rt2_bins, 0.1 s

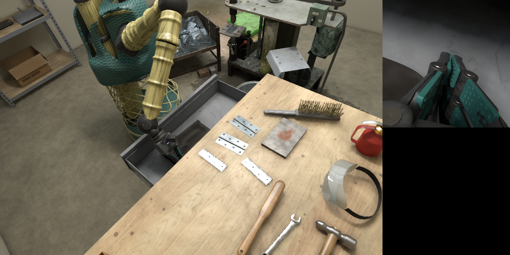R 342 -941 777, 52 -46 -72, -70 -71 -5, 2. Camera 469 -1481 1673, -7 63 -77, 99 -4 -13

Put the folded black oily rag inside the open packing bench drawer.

0 127 129 133 128 128 128 250
